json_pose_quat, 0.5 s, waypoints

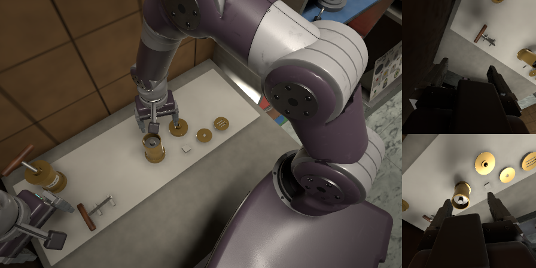R 447 -229 168, 0 0 -100, -70 -71 0, 84. L 458 132 262, 0 0 -100, 0 -100 0, 94. Base. Camera 185 44 822, 19 -42 -89, -86 -50 5
{"right": {"position": [0.447, -0.229, 0.168], "rotation": [0.001, -0.925, 0.380, 0.001], "gripper": 0.084}, "left": {"position": [0.458, 0.132, 0.262], "rotation": [0.001, 1.000, 0.000, -0.001], "gripper": 0.094}, "base": [0.000, 0.000, 0.000]}

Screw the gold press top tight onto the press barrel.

{"right": {"position": [0.438, -0.304, 0.145], "rotation": [-0.002, -1.000, -0.018, 0.002]}, "left": {"position": [0.458, 0.131, 0.262], "rotation": [0.000, 1.000, 0.000, -0.001]}}
